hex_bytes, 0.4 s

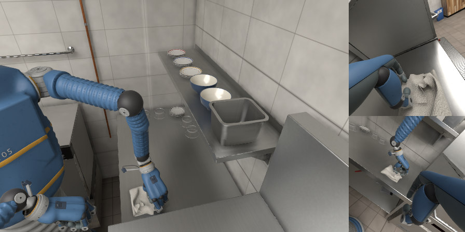R -423 948 513, 0 100 0, 95 0 32, 13, tips 29 48 176, 31 103 179, 11 70 119, -19 65 107. L -112 1149 730, 2 100 -3, -58 4 81, 10, tips 30 -49 175, 32 -101 178, 11 -70 120, -18 -65 106. Camera 2003, 0 58 82, 100 0 0

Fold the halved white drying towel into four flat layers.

800800800800800800EA58008008008008008008008008008008008007F57FC7D3800800800ED37FE80980C800800800800800800800800800
